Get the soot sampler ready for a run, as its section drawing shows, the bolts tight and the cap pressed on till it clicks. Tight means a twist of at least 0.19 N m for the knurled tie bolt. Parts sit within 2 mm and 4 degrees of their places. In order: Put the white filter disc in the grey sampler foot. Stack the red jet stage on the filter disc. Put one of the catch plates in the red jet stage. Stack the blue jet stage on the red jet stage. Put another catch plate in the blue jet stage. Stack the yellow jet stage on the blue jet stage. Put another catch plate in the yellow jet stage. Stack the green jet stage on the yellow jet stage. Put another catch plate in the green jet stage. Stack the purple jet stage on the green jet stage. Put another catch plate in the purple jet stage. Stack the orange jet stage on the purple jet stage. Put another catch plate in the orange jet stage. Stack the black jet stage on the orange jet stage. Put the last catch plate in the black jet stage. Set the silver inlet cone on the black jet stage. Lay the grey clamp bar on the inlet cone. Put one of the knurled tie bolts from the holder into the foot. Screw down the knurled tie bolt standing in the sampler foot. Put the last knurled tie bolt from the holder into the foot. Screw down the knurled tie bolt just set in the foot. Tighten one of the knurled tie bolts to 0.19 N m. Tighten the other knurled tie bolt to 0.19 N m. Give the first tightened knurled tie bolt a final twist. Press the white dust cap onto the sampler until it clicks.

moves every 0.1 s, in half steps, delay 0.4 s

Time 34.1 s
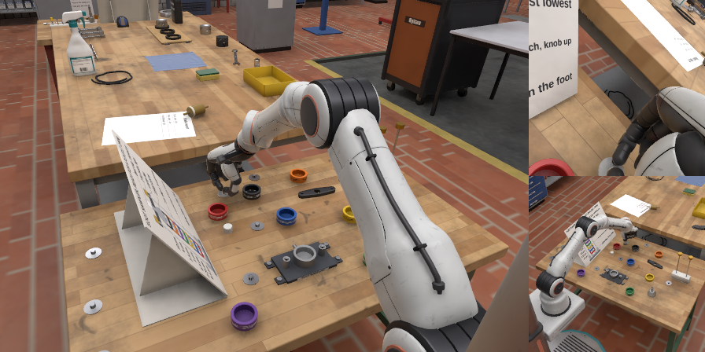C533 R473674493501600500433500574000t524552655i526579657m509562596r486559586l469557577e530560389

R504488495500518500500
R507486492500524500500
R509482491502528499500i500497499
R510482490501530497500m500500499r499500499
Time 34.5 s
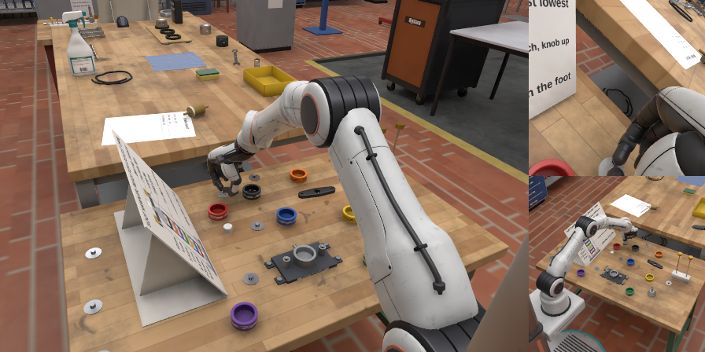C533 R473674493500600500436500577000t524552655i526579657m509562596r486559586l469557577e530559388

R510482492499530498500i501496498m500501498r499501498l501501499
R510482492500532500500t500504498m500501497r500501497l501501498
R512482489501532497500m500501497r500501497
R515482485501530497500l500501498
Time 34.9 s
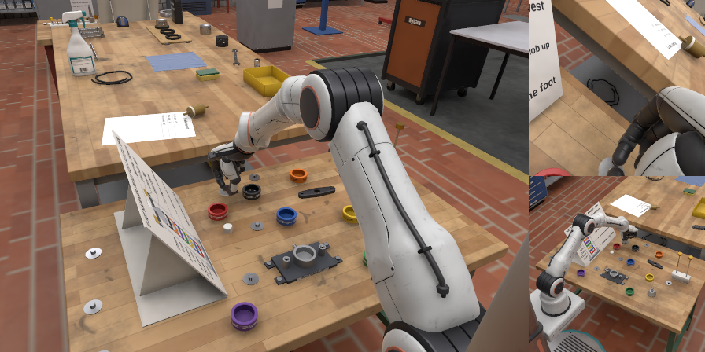C533 R474671492500600500450500587000t524553655i526579657m509562596r486559586l469557577e529555384

R521482477501532497500m500500498
R532486466501532497500
R540490457501528497500
R544494451499522498500
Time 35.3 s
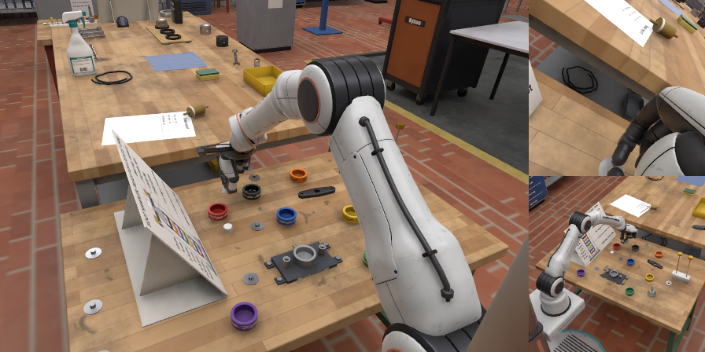C533 R476668490500600500471500596000t524552655i526579657m509563593r486560583l470558576e527550380

R545498445499518498500
R544498448499516498500
R545500445498516496500
R544498448498516496500
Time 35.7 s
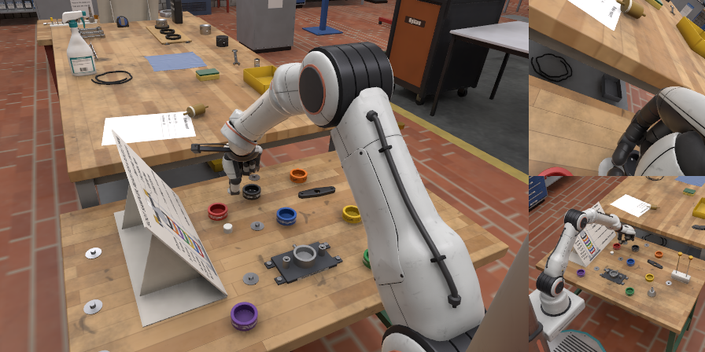C533 R481665484500600500494500600000t524553655i526579657m509563592r486560582l469558575e528544375

R545500445499514498500
R546500447499514498500
R546500447497516499500
R544498448497516499500
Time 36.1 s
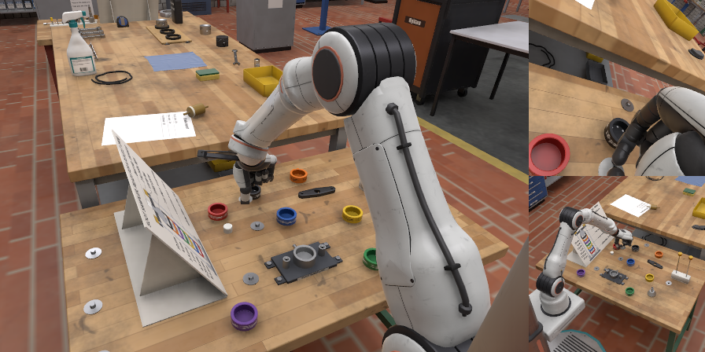C533 R490665473500600501507499600000t524553655i526579657m509563591r486560582l469558575e530537368

R544500448499514498500
R546500447499514498500
R544502448497514499500
R545504450497512499500
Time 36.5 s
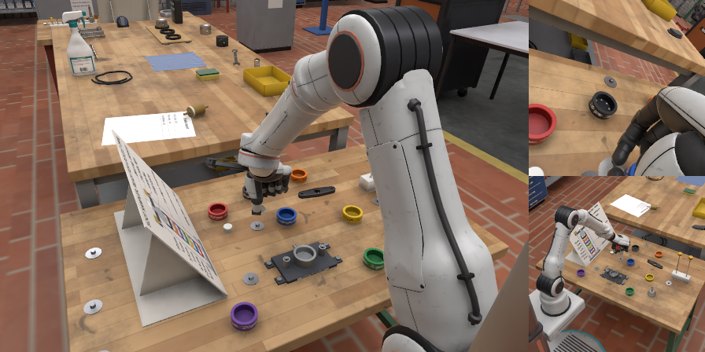C533 R500665462500600501518499598000t524553655i526579657m509563591r486560582l469558575e534531361

R545506450499508498500
R545506450499506498500t501504499r500501499
R544508451497504499500
R546510452497504499500t501504498
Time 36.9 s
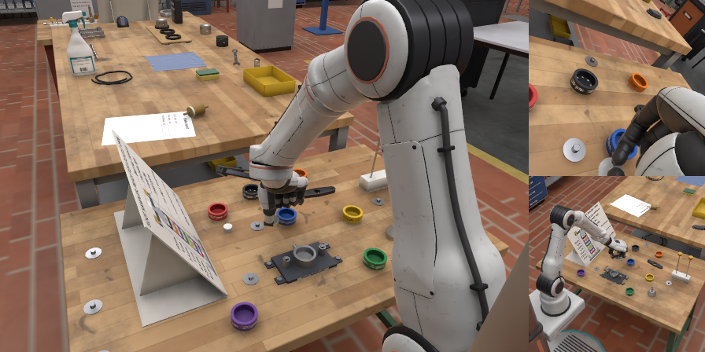C533 R509665451500600501528499596000t524553655i526579657m509563591r486560582l469558575e537526354

R543510453t501503498m500500501
R537510459i500497499m500500503r500499502l501499501
R532510466l501499502
R527508474m500499503r500499503
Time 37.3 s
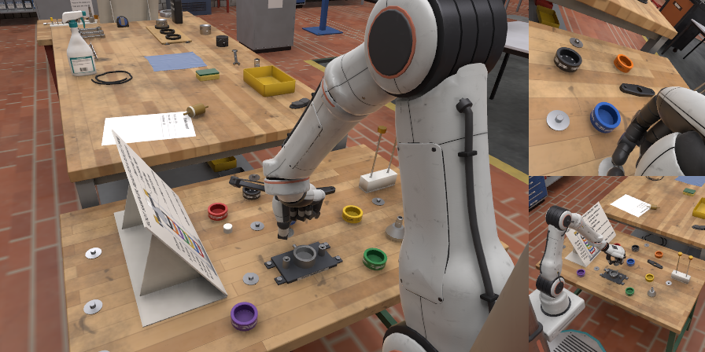C533 R518666441500600500533500594000t524553655i526579657m509563591r486560582l469559574e541523348

R518504483l501500502
R510502490t500502499m500500502
R506500494
R504500498
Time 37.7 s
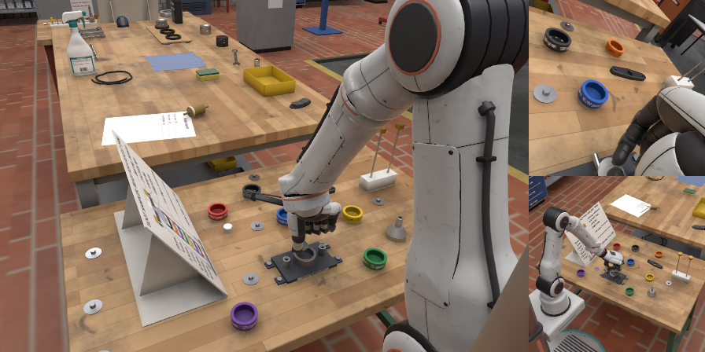C533 R526668432500600500534500594000t525553655i526579657m509563594r486559583l470558575e544521344

hold
hold
R500502500
R500506500
